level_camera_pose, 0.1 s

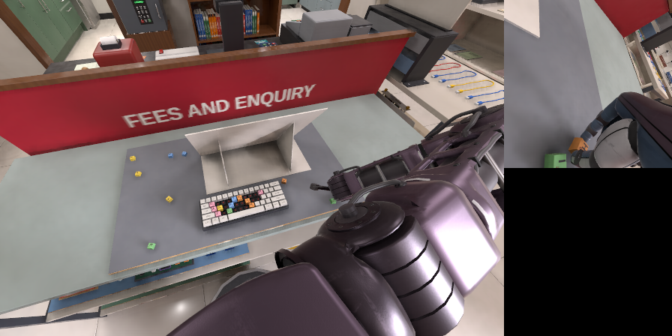R 316 597 308, 23 96 -13, 51 0 86, 5, tips 13 27 105, 13 53 106, 5 37 63, -9 34 55, -18 33 50. Base. Head -34 54. Camera 625, 0 81 58, 100 0 0
R579649327523596487551500586005t500500500i500500500m500500500r500500500l500500500 B500500500 E500500

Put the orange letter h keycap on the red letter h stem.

R578647327522597487550500587000t500505498i501494498m500500498r500500499l499500499
